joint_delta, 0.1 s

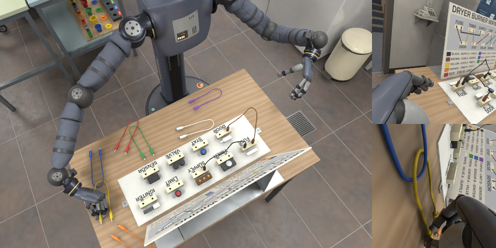R joints 61 67 -74 30 159 -61 -156, 587 -675 12, 75 -25 -62, 32 95 0, 1, tips 15 35 124, 16 58 126, 6 44 73, -10 40 64, -21 39 58. L joints 28 37 3 98 89 -81 18, 539 235 140, -15 -79 -59, -96 25 -9, 96, tips 15 12 123, 21 -106 124, 4 -106 125, -13 -107 122, -28 -104 102. Torso joints 630. Camera 941 -442 1131, -42 20 -89, 51 86 -4

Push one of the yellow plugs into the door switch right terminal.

R500499500497500499500499t501505498i501495498m500500496r500500497l500500498
